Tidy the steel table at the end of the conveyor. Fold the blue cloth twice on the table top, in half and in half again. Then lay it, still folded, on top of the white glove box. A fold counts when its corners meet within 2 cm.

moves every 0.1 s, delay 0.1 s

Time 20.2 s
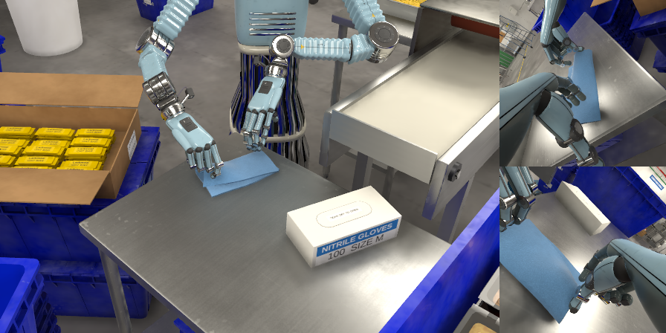C537 R472709520496600504571506430019t517558627i516619628m507570582r491563572l480560563e430663614 L512705558526596507554479582108t516477626i525345627m506345628r489344622l472344603e597652596

R498498500506493507500t500499500i500501500 L510504493
R498498501505493507500t499494500i500506499 L509506495
R497499502505493506500t499499500i500501500 L507509496
R495501503504494504500t499493500i500506500 L504510497
R494503505502496503500t499498500i500501500 L501509499
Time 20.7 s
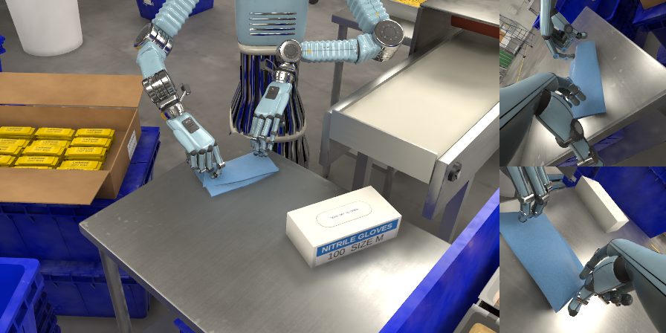C537 R470709521483598513578521441025t517554628i516624627m507569582r491563572l480560563e431657606 L517708555526596507554479581108t516477626i525345627m506345628r489344622l472344603e600652597

R494504507t499495500i500505500 L500506501
R495505508 L500503501
R496505508t500497500
R496504507 Lm500500499
R497502505
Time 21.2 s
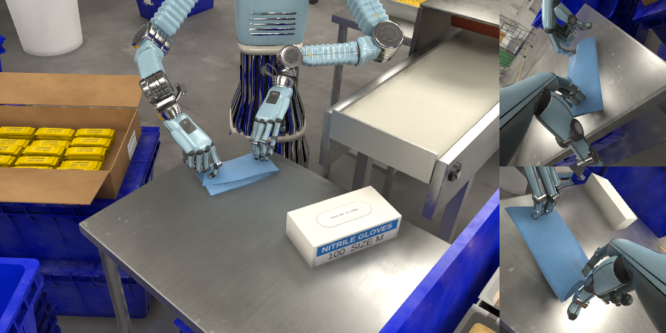C537 R467711524480597514579525444033t516550628i516629628m507569582r491563572l480560563e429657608 L517711555526596507554480582108t516477626i525345627m506345628r489344622l472344603e600653598

R498501503
R500501500
R502501497
R504500493
R506500491500501500500
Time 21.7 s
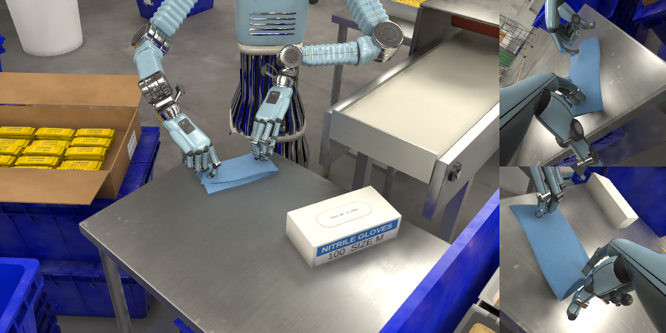C537 R466712525480597514579524444033t517549628i516629628m507569582r491563572l480560563e428658609 L517711555526596507554480582108t516477626i525345627m506345627r489344622l472344603e600653598

R508499490500502500500
R507500491500503501500
R506499491500503501500
R507499492500502500500
R506500493
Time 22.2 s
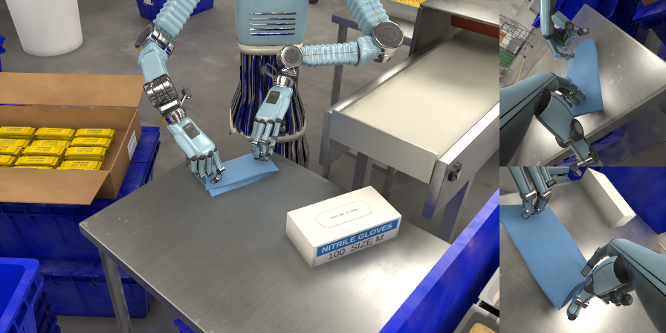C537 R470712520480597516577525441033t517549628i516629628m507569582r491563572l480560563e432657604 L517711555526596507554480582108t516477626i525345627m506345627r489344622l472344603e600653598

R504500494t500501500i500499500
R502499496t499502500i500498500l500500499
R501497498t499504500i500495500m501499496r500500496l500500497 Li501501501
R502495500499502499500t499502500i500497500m500500499r500500499l501500500
R502492502498504497500t500507500i501491500m500500497r500500497l501500498
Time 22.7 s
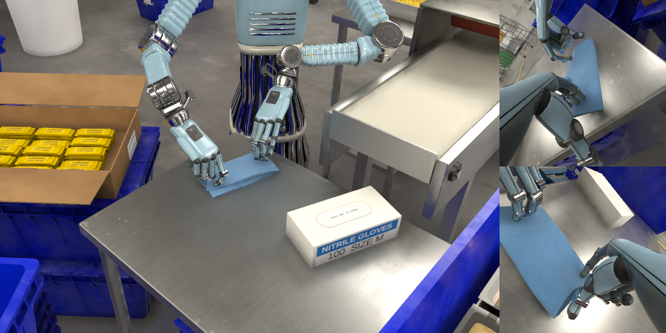C537 R472711517480597516576525441030t516551628i516627628m507569581r491563571l479561562e435656602 L517711555526596507554480582108t516477626i525345627m506345627r489344622l472344603e600653598

R501492504497504496500t500502500i500497500m500501500r500500501l501500502
R499493506496504496500t500507500i501491500m500500497r500500498l500500499
R498495508495505495500t499500500i499499500m500500501r500500502l500500502 Li500501500
R498498510494505493500t500501500i500498500m500499498r500500499l500500499
R498501509494504493500t499503499i499500500m500499501r500500502l501500502
